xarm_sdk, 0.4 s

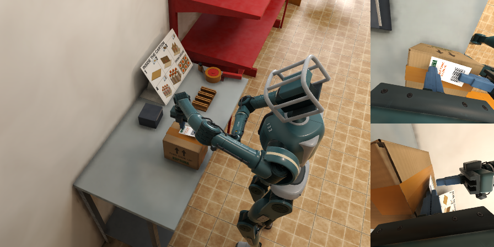R 468 21 1045, 98 -5 -19, 19 -1 98, 0. L 550 17 1057, 0 0 -100, -100 2 0, 0. Base. Camera 102 1013 2432, 25 -58 -78, -92 -38 -1
right.set_servo_cartesian([467.8, 20.6, 1044.8, 101.0, 0.0, 87.3])
right.set_gripper_position(2)
left.set_servo_cartesian([550.3, 17.2, 1056.8, 179.8, -0.1, -91.4])
left.set_gripper_position(0)
base.move(0.0, 0.0, 0.0)

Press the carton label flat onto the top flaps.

right.set_servo_cartesian([467.9, 20.7, 1044.8, 101.0, 0.0, 87.3])
right.set_gripper_position(1)
left.set_servo_cartesian([550.8, 17.5, 1054.2, 179.9, -0.1, -91.3])
base.move(0.3, -0.1, 0.0)
